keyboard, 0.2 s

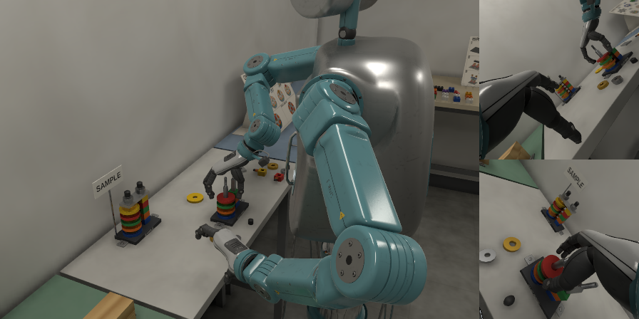R -43 628 1062, -3 100 0, -100 -3 4, 63, tips 15 8 124, 21 85 125, 4 85 126. L -57 628 782, -41 77 49, 49 64 -59, 96, tips 15 12 123, 21 -106 124, 4 -106 125. Base. Camera 710, 0 44 90, 100 0 0

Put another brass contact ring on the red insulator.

R> r11
